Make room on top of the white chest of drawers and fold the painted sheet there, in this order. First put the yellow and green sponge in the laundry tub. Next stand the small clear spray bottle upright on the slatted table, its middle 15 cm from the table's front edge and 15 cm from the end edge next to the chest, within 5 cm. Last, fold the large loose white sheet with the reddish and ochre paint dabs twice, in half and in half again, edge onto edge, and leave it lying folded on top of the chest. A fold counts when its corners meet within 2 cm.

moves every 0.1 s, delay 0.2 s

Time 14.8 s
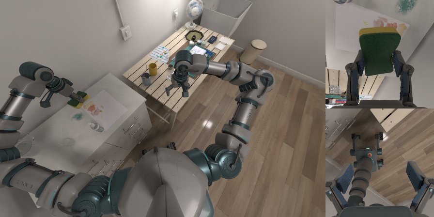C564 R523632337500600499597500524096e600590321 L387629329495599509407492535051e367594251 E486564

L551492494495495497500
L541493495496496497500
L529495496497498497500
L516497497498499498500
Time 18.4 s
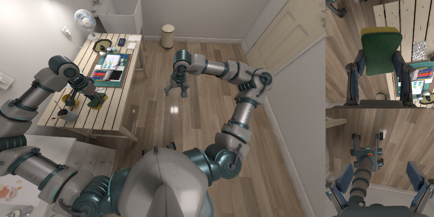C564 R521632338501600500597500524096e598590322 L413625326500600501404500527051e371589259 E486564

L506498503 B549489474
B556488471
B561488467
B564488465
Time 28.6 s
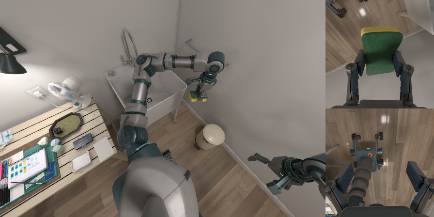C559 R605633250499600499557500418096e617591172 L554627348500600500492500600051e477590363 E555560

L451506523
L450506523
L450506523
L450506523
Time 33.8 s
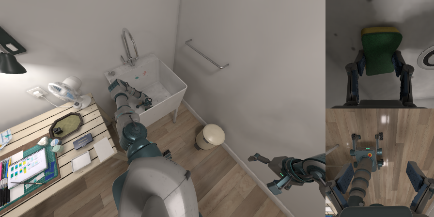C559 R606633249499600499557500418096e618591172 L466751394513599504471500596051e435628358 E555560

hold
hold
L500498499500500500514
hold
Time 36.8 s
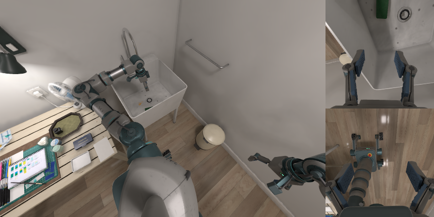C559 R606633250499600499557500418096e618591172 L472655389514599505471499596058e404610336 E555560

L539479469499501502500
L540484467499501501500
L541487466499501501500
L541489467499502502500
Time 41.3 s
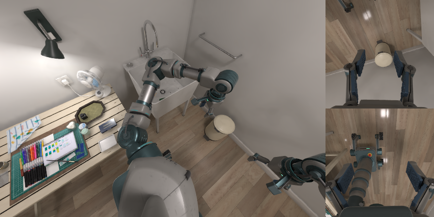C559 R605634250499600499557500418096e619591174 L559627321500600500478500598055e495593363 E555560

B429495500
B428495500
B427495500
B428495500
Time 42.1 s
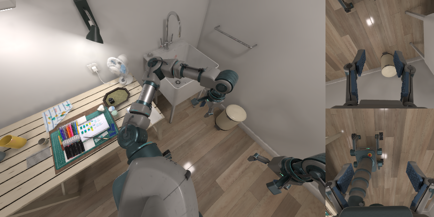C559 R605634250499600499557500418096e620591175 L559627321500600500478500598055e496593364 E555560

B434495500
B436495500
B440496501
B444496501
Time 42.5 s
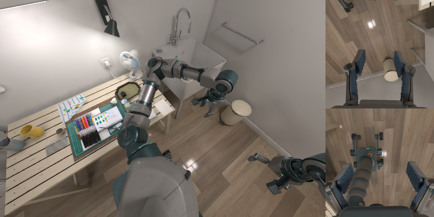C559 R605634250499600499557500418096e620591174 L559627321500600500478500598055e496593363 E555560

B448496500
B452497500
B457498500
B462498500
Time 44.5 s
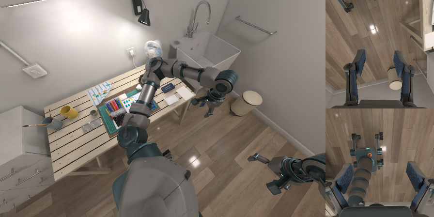C559 R605634249499600499557500418096e618591173 L558627321500600500478500598055e494593362 E555560

B446499500
B442499500
B439499501
B436499501
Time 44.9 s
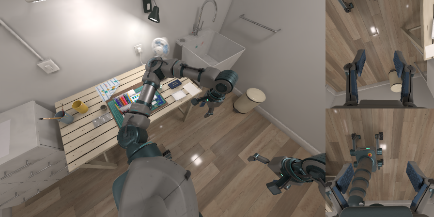C559 R605633250499600499557500418096e619591174 L559627321500600500478500598055e495593363 E555560

B434499500
B431499500
B430499500
B427499500
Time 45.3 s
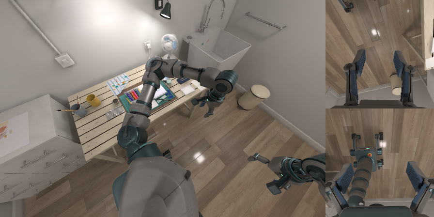C559 R605634250499600499557500418096e620591174 L559627321500600500478500598055e496593363 E555560

B427499500
B426499501
B427499501
B427500500
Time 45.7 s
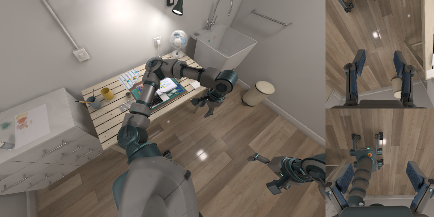C559 R605634250499600499557500418096e620591174 L559627321500600500478500598055e496593364 E555560

B429500500
B429499500
B431499500
B434499501
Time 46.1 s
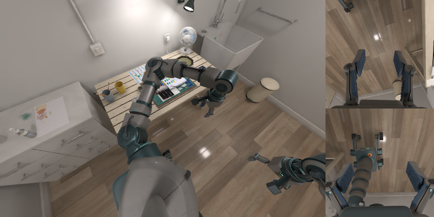C559 R605634250499600499557500418096e620591174 L559627321500600500478500598055e496593363 E555560

B437499501
B441499500
B444499500
B447499500
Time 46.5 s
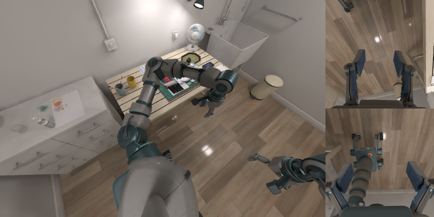C559 R606633250499600499557500418096e620591174 L559627321500600500478500598055e496593363 E555560

B452500500
B456500500
B460500500
B466499500
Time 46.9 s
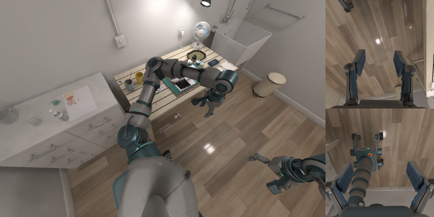C559 R605633250499600500557500418096e617591173 L559627321500600500478500598055e493593362 E555560

B472499500
B477500501
B482500500
B488500500
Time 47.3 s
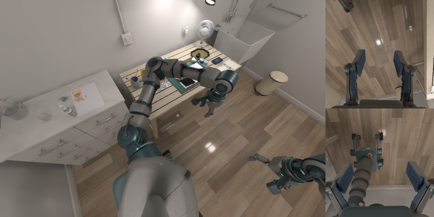C559 R606633250499600499557500418096e618591173 L559627321500600500478500598055e495593362 E555560

B494500500
B498500502
B498501508
B496503517
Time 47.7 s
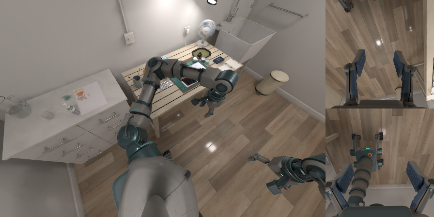C559 R606633250499600500557500418096e617591173 L559627321500600500478500598055e494593362 E555560

B494506526
B493507534
B491508541
B489510549
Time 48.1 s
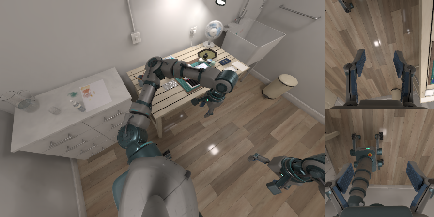C559 R605634250499600500557500418096e616591172 L558627321500600501478499598055e494593362 E555560

B487511557
B485512563
B483513569
B483514573
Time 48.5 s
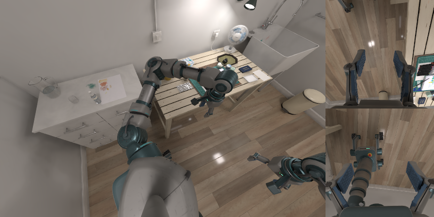C559 R605634250499600499557500418096e616590169 L558627321500600500478500598055e496593361 E555560

B482514577
B481515579
B481515580
B481515581
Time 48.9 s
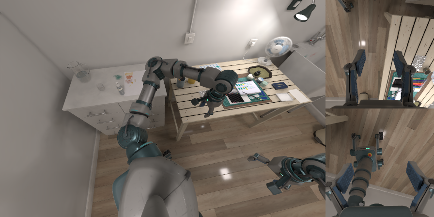C559 R605634250499600499557500418096e616591168 L559627321500600500478500598055e498593361 E555560

B481515582
B481515580
B481515578
B482514575
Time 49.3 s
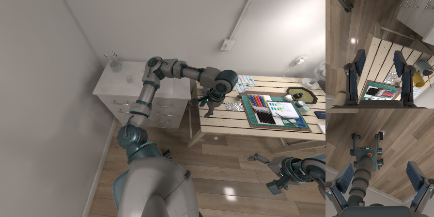C559 R605633250499600499557500418096e616591168 L559627321500600500478500598055e498593361 E555560

B484513570
B485512565
B486511559
B488510552
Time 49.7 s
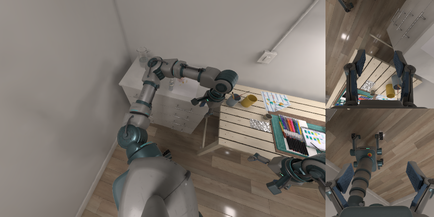C559 R605633249499600499557500418096e617591168 L559627321500600500478500598055e498593360 E555560

B490509545
B492508537
B493506529
B495504521
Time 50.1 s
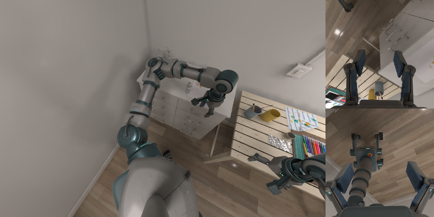C559 R606633249499600499557500418096e617591171 L559627321500600500478500598055e494593361 E555560

B497502512
B500500506
B505499510
B511498521
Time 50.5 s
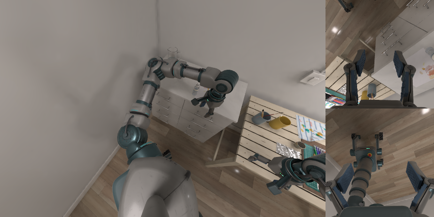C560 R606633249499600499557500418096e618591171 L559627320500600500478500598055e494593360 E555560

B517498534
B523497546
B528496556
B531496563
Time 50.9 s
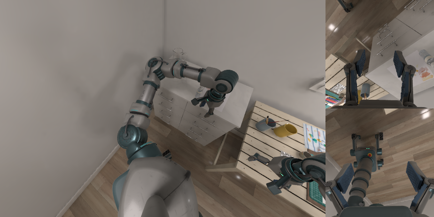C559 R605634250499600500557500418096e615591170 L559627321500600501478499598055e494593362 E555560

B535496570
B537496575
B537496575
B536496575
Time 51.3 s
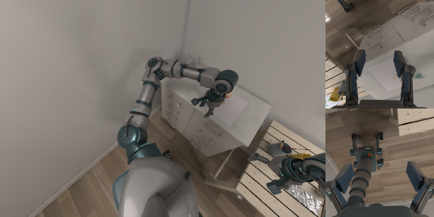C559 R605634250499600500557500418096e613591169 L559627321500600501478500598055e495593361 E555560

B534496570
B532496565
B528496556
B523497547
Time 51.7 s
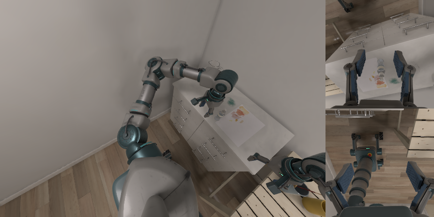C559 R605634250499600499557500418096e613591169 L558627321500600500478500598055e494593361 E555560

B517498536
B511498523
B505499510
hold
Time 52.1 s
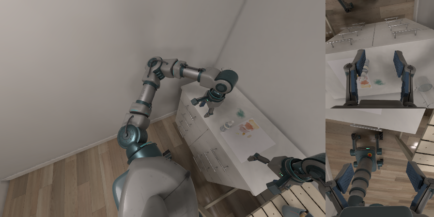C559 R605634249499600499557500418096e615591170 L558627321500600500478500598055e493593361 E555560

hold
hold
hold
hold
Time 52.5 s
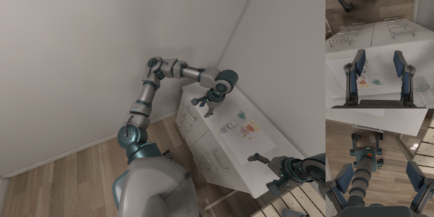C559 R605633250499600499557500418096e617591172 L559627321500600500478500598055e493593361 E555560

R498494500e503506504 L499494499e504503500
R498486499e505508506 L498486499e506503500
R498480499e504504507 L498479499e506498500
R498475499e503499508 L499474499e507493498
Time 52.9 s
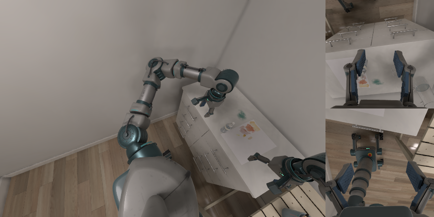C559 R605633250499600499557500418096e618593173 L559626321500600500478500598055e494594362 E555560

R498472499e502496509 L499473499e508491497
R499475500e501493507 L499476500e506490498
R499479500e501491506 L499478500e504489498
R499480500e500491505 L499479499e503488499
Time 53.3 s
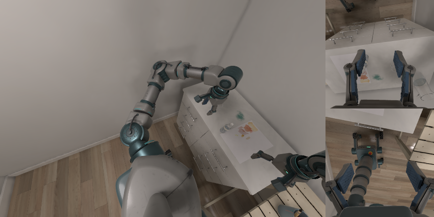C559 R609631252499600500557500418096e622601178 L562624323500600500478500598055e499600363 E555560

R499480500e500491505 L499480499e503489499
R499479500e500492506 L499480499e505489498
R499481500e500494507 L500481500e504492499
R499487499e500496505 L500486500e504494499
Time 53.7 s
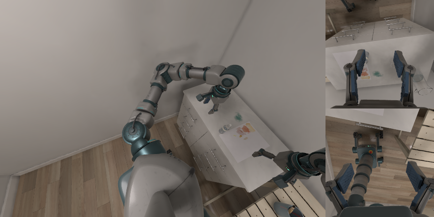C559 R611631254499600500557500418096e624606181 L565625325500600500478500598055e503604364 E555560

R499494499e500501505
Re500504505
Re500504503 Le500502500
hold
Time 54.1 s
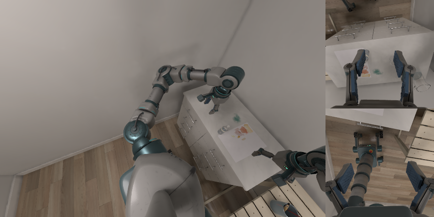C559 R613634255499600499557500418096e626611184 L566628326500600500478500598055e506607365 E555560

hold
E498500
E484500
E458499
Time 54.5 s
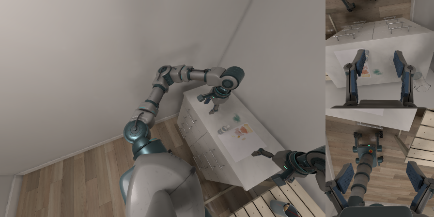C559 R613634255500600500557500418096e626612184 L566627326500600500478500598055e505608364 E555560

E425498
E394497
E369496
E355496
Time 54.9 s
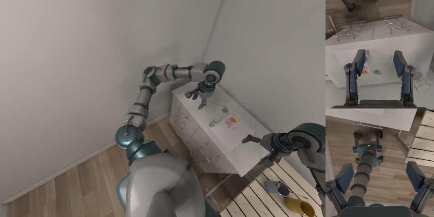C559 R606634277500600499572500431096e633612210 L546627337500600500459500591055e479608362 E543560

E352496
E361496
E380497
E409498
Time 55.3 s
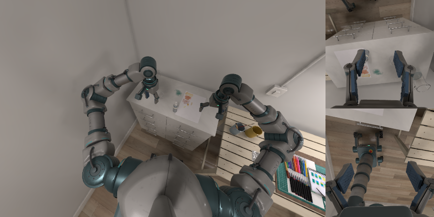C558 R561634329500600499599500485096e622612290 L477628343500600500414500550055e408608325 E508559

E445498
hold
hold
hold
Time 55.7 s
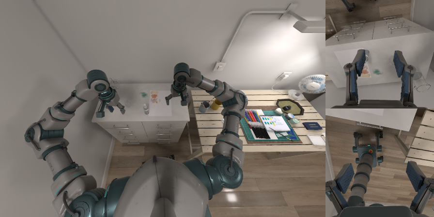C558 R521635344500600499597500523096e592612331 L438628326500600500401500514055e380608284 E486558

hold
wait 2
R491505502502498501500e495497502
R481512505504496502497e492494504
R472518508507495503500e490489504 Le502501501
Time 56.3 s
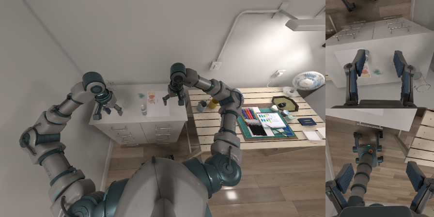C557 R519635344500600499597500525096e590612333 L436628325500600500401500512055e379608281 E485558

R465522511509494504495e488487504
R461525512510493505500e480497507
R460526512511492505500e478506508
R460528512511492505500e476514508 Le501501501
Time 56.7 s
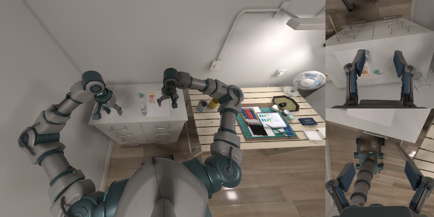C558 R508642348496600508595501532091e586607334 L436627325500600500401500513055e379607281 E485558

R460527513511492505496
R459526513511492506500
R459526512511492506500
R462526511510493505500
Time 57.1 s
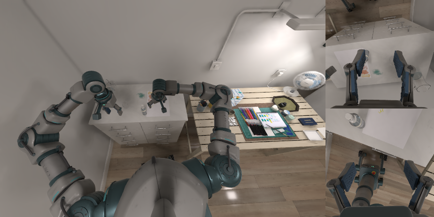C557 R490654354488597522590501544087e575611338 L436627325500600500401500512055e380606281 E485558

R465523510510493505497
R472518508508494504500
R481512505506496503500
R490505502
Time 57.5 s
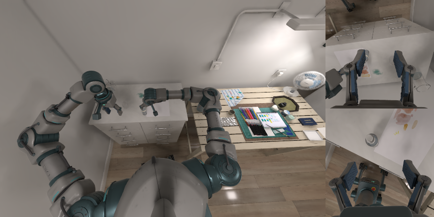C557 R473666359479592533585500553084e564618339 L436627325500600500401500512055e380606281 E485558

hold
hold
hold
hold
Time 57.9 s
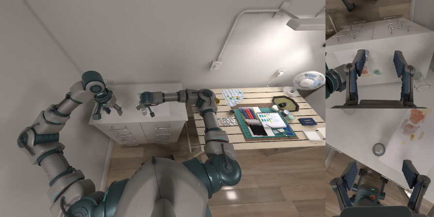C557 R468670361475590537583499556084e561620339 L437627325500600500401500512055e380606281 E485558

hold
R502498499
hold
hold
R501498499
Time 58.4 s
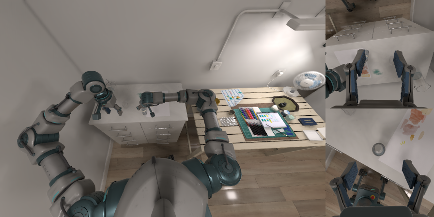C557 R468670361475589537583500556084e561620339 L437627325500600500401500512055e380606281 E485558

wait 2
R499507501
R496518504
R494528507
R493532510
